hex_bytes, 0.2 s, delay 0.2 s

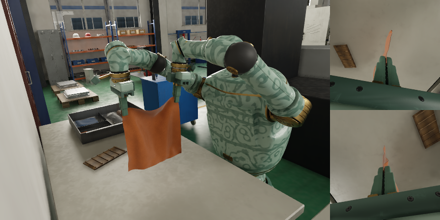R -170 259 765, -3 100 4, -53 -5 85, 2. L 29 259 889, -15 99 -3, 52 5 -85, 2. Base. Camera 570, -2 32 95, 100 7 0

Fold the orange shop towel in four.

7FC7FE8078017F7801FFF800800800800800800FFF644800800
